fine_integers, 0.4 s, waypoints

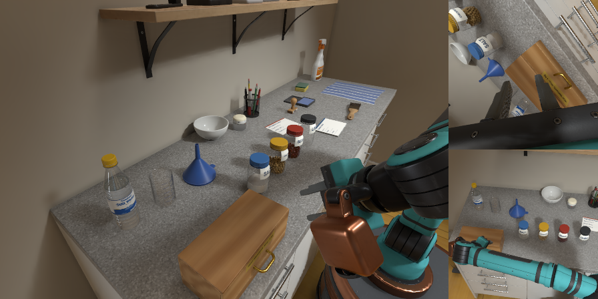R 306 546 178, 64 -19 -75, -61 46 -64, 38. Camera 212 925 530, 54 -65 -53, -78 -63 -1
30576,54585,17767,-12310,22285,-6841,3797

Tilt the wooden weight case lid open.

26736,59178,10115,-15888,16606,-8777,2197
